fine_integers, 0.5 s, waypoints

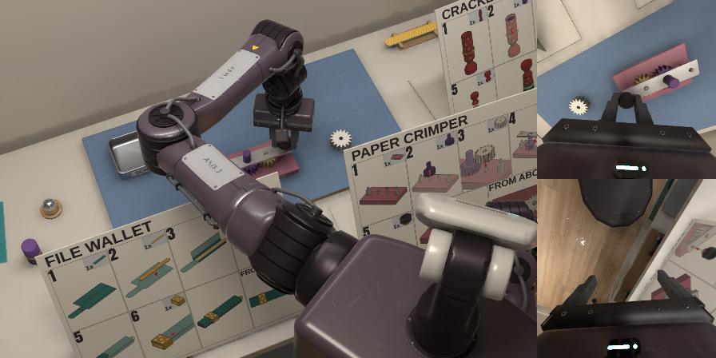R 373 42 912, 0 0 -100, 0 100 0, 110. L 418 508 877, 0 -1 -100, -49 87 0, 27. Base. Camera -363 -91 2345, 40 33 -85, 61 -79 -2
37289,4207,91210,-1,-31400,28,11000,41825,50787,87701,7970,-30356,91,2675,0,0,0

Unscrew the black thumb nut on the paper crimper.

37350,4206,91188,-1,-31406,13,11000,41894,50747,87677,9687,-29933,65,4175,5,14,-4
